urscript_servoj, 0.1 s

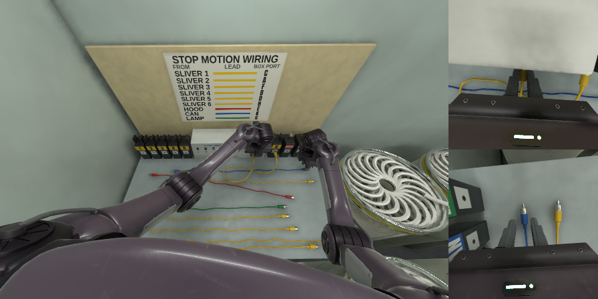R joints 27 12 -4 71 -24 -95 102, 590 -318 39, 5 -26 -96, -98 -19 1, 26. L joints 40 -10 -33 58 -39 -85 83, 595 -55 69, 26 6 -97, 19 -98 -1, 13. Torso joints 825. Base. Head 10 52. Camera 132 12 679, 60 11 -79, 17 -98 0
servoj([0.4707, 0.2169, -0.0734, 1.2409, -0.4239, -1.6559, 1.7737]) # right
rq_move(194) # right
servoj([0.7037, -0.1792, -0.5834, 1.0086, -0.6761, -1.4825, 1.4556]) # left
rq_move(225) # left
set_torso([0.825])
set_base([0.000, 0.000, 0.0000])
set_head([0.1753, 0.9062])

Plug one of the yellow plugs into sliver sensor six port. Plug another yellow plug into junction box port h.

servoj([0.4678, 0.2167, -0.0717, 1.2454, -0.4247, -1.6574, 1.7737]) # right
servoj([0.6982, -0.1811, -0.5867, 1.0159, -0.6758, -1.4881, 1.4592]) # left
rq_move(194) # left
